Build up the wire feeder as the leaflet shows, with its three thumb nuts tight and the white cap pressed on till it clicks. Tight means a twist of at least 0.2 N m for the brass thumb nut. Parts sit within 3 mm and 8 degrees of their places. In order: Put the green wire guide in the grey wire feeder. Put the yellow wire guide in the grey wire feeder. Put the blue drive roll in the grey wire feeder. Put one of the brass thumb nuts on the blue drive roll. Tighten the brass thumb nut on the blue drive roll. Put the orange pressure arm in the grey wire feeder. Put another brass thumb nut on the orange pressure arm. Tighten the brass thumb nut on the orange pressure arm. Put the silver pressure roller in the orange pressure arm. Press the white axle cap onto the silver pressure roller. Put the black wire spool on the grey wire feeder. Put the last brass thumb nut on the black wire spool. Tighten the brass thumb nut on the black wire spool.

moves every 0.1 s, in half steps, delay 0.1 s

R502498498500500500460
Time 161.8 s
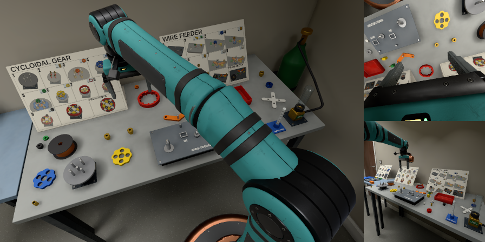C550 R450619383500600500403500477110

R514506507504492502460
R529518521508478506460
R556536545514458509460
R579552564519442511462
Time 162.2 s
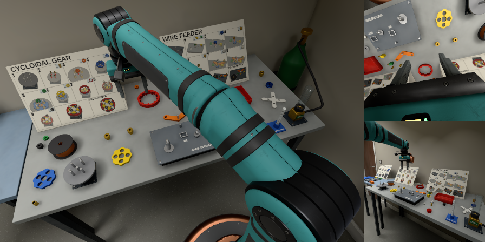C550 R454622386497600503406499466070

R594564577521430511500
R602570581522424509500
R606572581520420505500
R608574581518420503500
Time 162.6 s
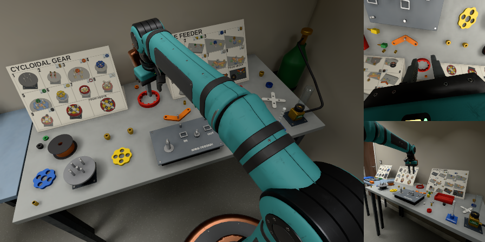C550 R470634400488599512430500429032

R606574581514420503500
R606574579510420502500
R604576577506420504500
R603578573502422508500
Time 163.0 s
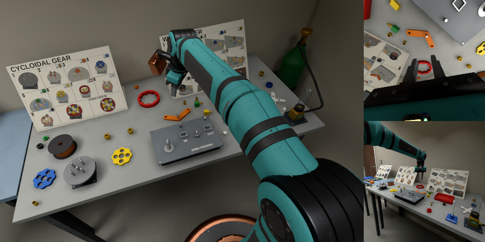C550 R486645413481598511465504406032

R597584569497426512500
R589588562493430516500
R570586547493444516500
R543578528493464512500
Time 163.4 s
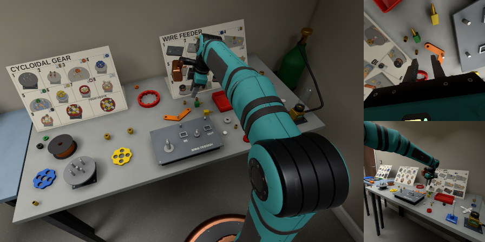C550 R504663426469595497513501401032

R519556511498484506500
hold
hold
R500498498
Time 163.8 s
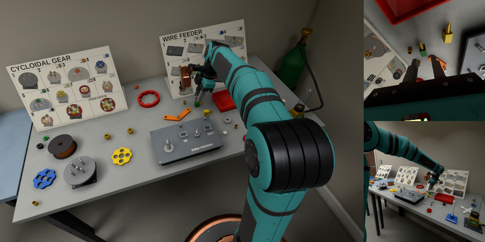C550 R507670427467594493521500402032

hold
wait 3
R498496496
hold
hold
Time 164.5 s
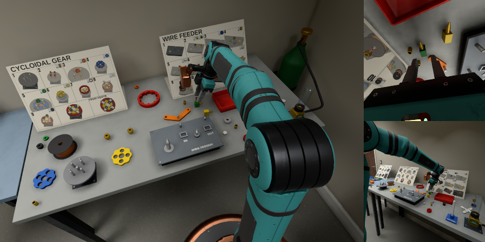C550 R507670427467594493520500402032

hold
R500500500
R498520500500498500500
R498540502
R496550500
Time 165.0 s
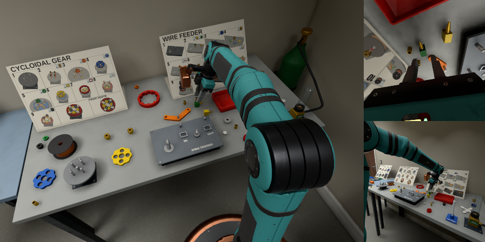C550 R507672427467594493521500402032

R498544500
R500526498
hold
hold
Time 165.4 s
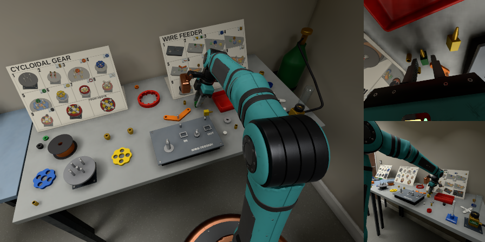C550 R506679428467594493521500402032

hold
R500498500500500500468
hold
hold
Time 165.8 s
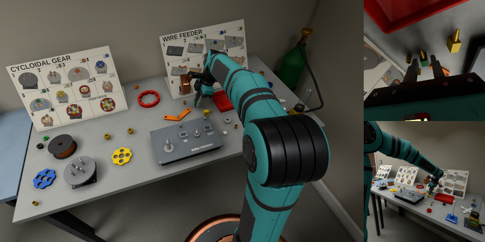C550 R506679428467594493521500402020

hold
hold
hold
R498474494
R497448486502500498500
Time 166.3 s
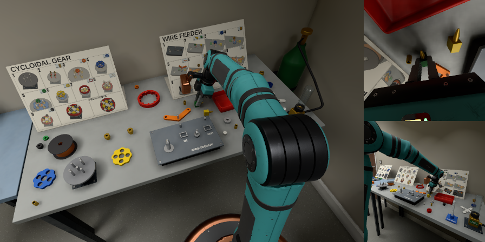C550 R506679428467594493521500402015

R490422463504500496500
R483414439508500496500
R474418417508498496500
R471430400508496496500
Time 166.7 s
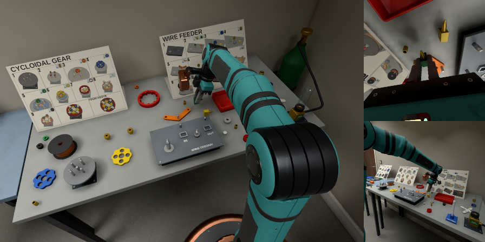C550 R504667421469595496521503402015

R467448390506496496500
R465462384504494498500
R464476380500494500500
R464488378496492502500
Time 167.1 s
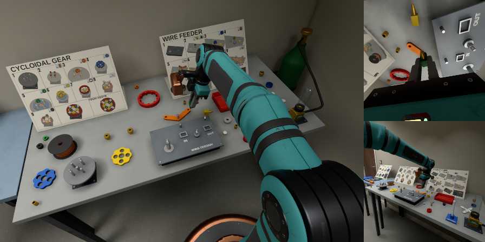C550 R499659405471596499523506403015

R466502376490492504500
R468514382488490505500
R476530409488492505500
R485540443492494506500
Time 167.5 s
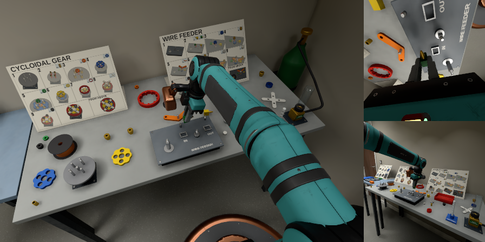C550 R493659381470595493529502404015

R493534474
hold
hold
hold
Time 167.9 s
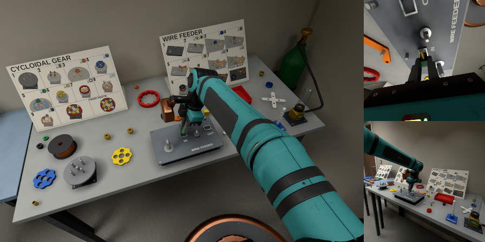C550 R491664376468594490530500405015

R500506500
R498512502
R498514502500502500500
R500510500
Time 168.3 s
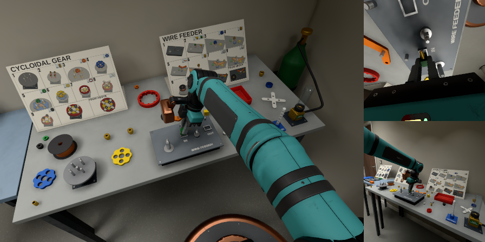C550 R491666377468594490530500405015

R502508498
R502508498
R500510498
R500510498
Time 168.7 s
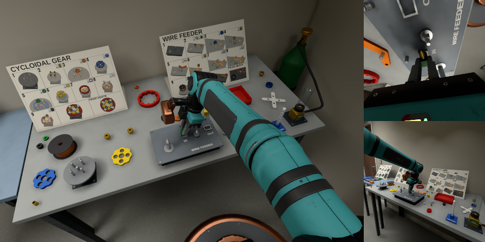C550 R491667377468594490530500404015

R500510498
R500506498
hold
hold
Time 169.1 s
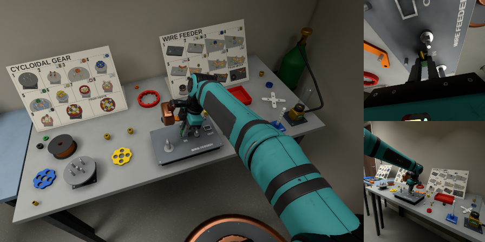C550 R491669377468594490530500404015

R502500500500500500510
R502500500500500500506
hold
R500498498
hold
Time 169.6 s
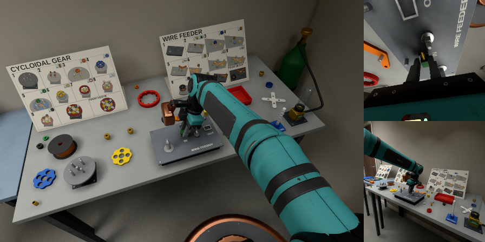C550 R491670377468594490530500404021

hold
R500474498
R506450504
R523436529504504498500
R545444558506510496500
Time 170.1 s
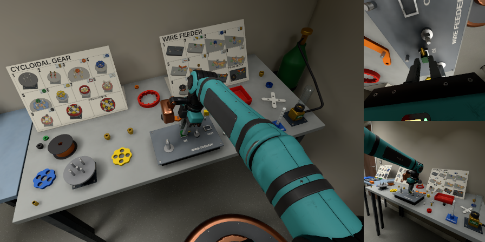C550 R491665377468594490530500404021

R562464587508516494500
R573482600506518496500
R577500602504518496500
R577512602500518500511
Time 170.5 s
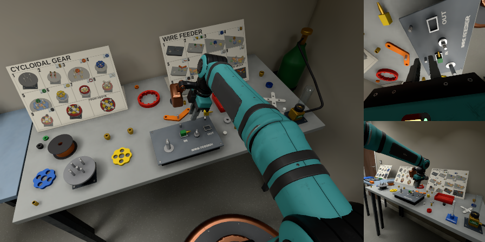C550 R502659392469595497521503402021

R573524600498518502500
R568536593494518504500
R551548569
R530554539496508502500
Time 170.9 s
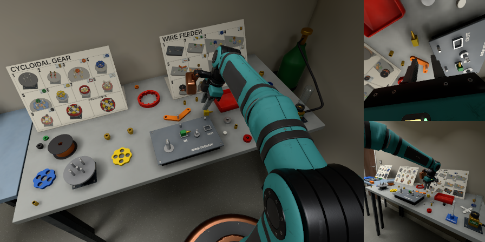C550 R515665411468595497510500400032

R511538513
R504518502
hold
hold
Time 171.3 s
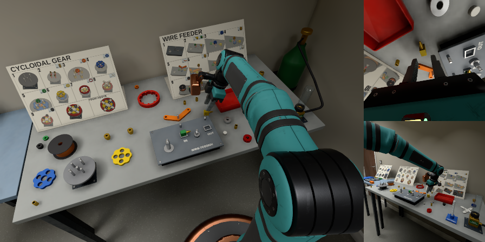C550 R517670413467594497508500400032

hold
R498522498500498498500
R496542500500496498500
R496554500
R498544500
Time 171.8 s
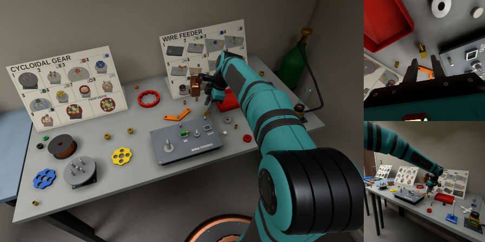C550 R517674413468595496510500400032

R500526498502498500500
hold
hold
hold
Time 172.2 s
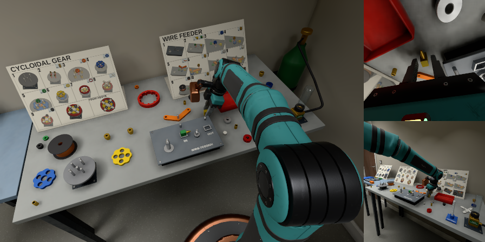C550 R516679413468595497511500401032

R500498498500500500468
hold
hold
hold
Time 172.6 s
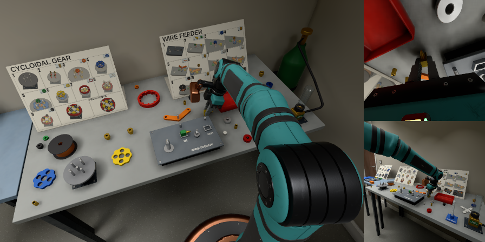C550 R516679413468595497511500401015

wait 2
R500470498500508498500
R502446496498520494500
R504428490495544488500
R509436482493566484500
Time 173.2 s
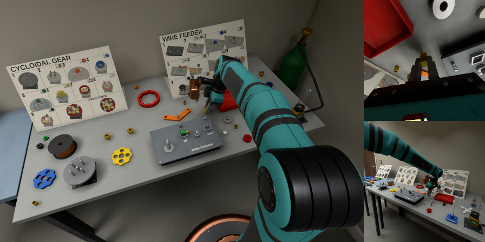C550 R517674413470595498504499400015

R509450478491582482500
R509458472493588482500
R509466470493590484500
R510470468495590486500
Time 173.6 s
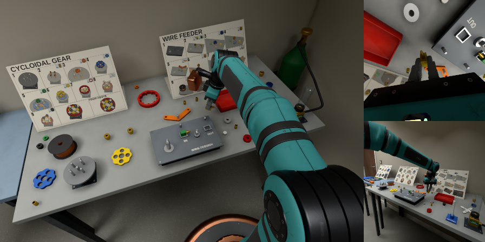C550 R518666409481598505456496410015

R508474468497590488500
R508476466499592488500
R504478466501592488500
R504480464502592490500
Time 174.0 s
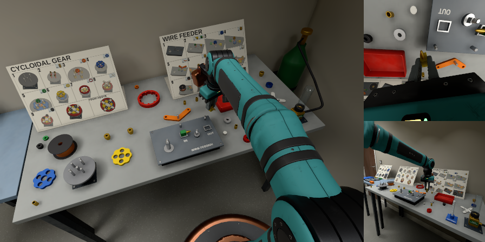C550 R520661404493599510415499447015

R500482466502592492500
R500484466504592494500
R496488466506592494500
R494492464508592494500
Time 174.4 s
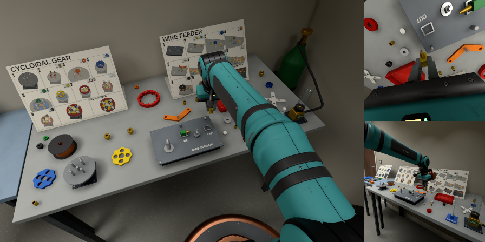C550 R520658398504599513400504500015

R492496464508592494500
R492496464510592492500
R490500465512592493500
R490504463514592493500
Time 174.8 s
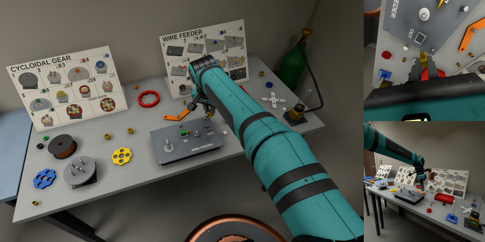C550 R518658392515598513416506554015

R490510463514590491500
R490518463514584491500
R491532472512568491500
R493540480510548494500
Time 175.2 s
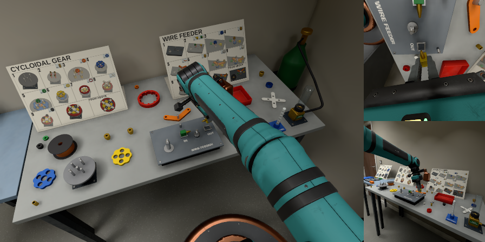C550 R516661386528595511460502591015

R496532490506524496500
hold
R502502498500502500500
hold
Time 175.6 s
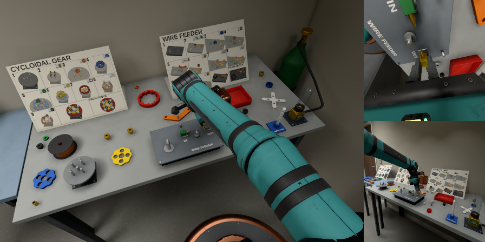C550 R516665384531595510470500595015

hold
R500498498
hold
R500500498
R500502500
R500504500
R500506500
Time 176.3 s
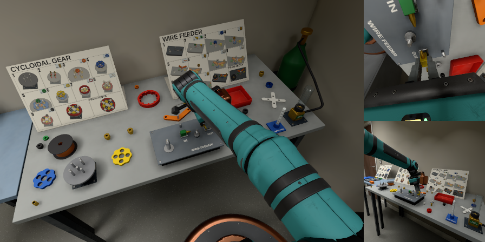C550 R516666384531595509470500595015

R500506498
R500506498
R500508498
R500510498
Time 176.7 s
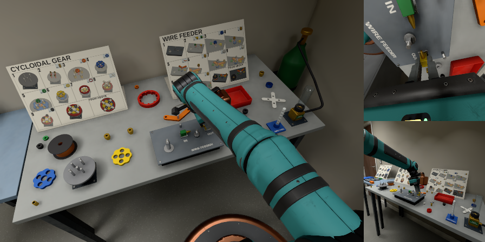C550 R516667385531595509470500595015

R502510498
R502508500
R502504500
R500502500
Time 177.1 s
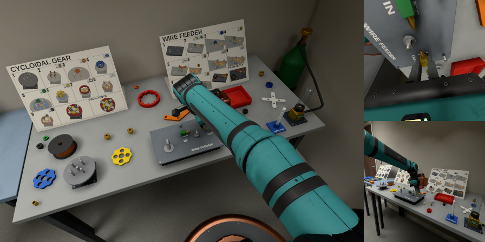C550 R516669385531595509470500595015

hold
R500500498
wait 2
R500500498500500500510
R500500498500500500506
